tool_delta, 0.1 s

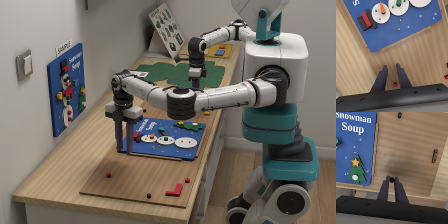R 131 820 1991, 0 100 1, 22 -1 98, 17. L -146 826 1557, 0 100 0, 87 0 -49, 31. Base. Camera 1701, 0 40 92, 100 -1 0

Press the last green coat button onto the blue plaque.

R510443500501500500498 L440499500500500498500
